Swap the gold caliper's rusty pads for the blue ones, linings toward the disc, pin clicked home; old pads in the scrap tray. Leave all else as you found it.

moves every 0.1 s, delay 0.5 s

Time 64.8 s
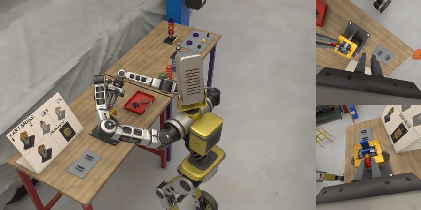C543 R418851627463564433412500548016e508827646 L419827592500600499484499401016e434794525

R513477518
R521466520 L500500501
R525460517
R524464511e514497523
R519472506
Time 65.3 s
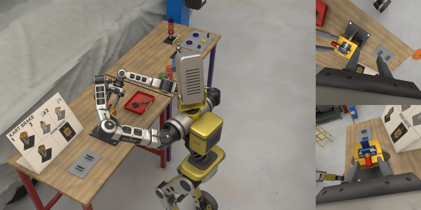C543 R419851628463565433412500548050e508827647 L419827592500600499484499401050e434794525

R511485502
R504495500499499500500
hold
hold
hold
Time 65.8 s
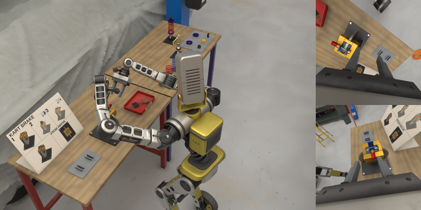C543 R430833636463565433413500548050e516827660 L419827592500600499484499401050e434794525

hold
hold
hold
hold
hold
